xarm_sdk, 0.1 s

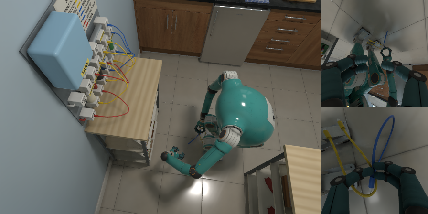R 194 -101 108, 5 50 -86, 97 -23 -7, 0, tips 0 -10 131, 12 6 132, -12 5 131. L 377 211 361, -54 -46 -71, 71 -70 -9, 26, tips 0 22 129, 12 -21 130, -12 -21 130. Base. Camera 475 748 2109, 7 -48 -88, -99 -15 0
right.set_servo_cartesian([194.4, -101.1, 107.6, -175.1, -30.1, 74.1])
right.set_gripper_position(0)
right.move_thumb(0.0, -10.5, 130.8)
right.move_index(11.5, 5.6, 132.1)
right.move_middle(-11.5, 5.2, 130.9)
left.set_servo_cartesian([376.7, 210.9, 360.9, -172.7, 44.4, 50.7])
left.set_gripper_position(176)
left.move_thumb(0.0, 22.3, 129.1)
left.move_index(11.5, -20.8, 130.4)
left.move_middle(-11.5, -21.0, 130.5)
base.move(0.0, 0.0, 0.0)

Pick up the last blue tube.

right.set_servo_cartesian([198.9, -105.4, 107.7, -175.1, -30.2, 74.1])
right.move_thumb(0.0, -6.0, 128.4)
right.move_index(11.5, 0.9, 129.2)
right.move_middle(-11.5, 2.1, 129.2)
left.set_servo_cartesian([376.9, 210.9, 361.1, -172.7, 44.4, 50.7])
left.set_gripper_position(175)
left.move_index(11.5, -21.1, 130.5)
left.move_middle(-11.5, -20.6, 130.4)
base.move(0.1, 0.0, 0.0)
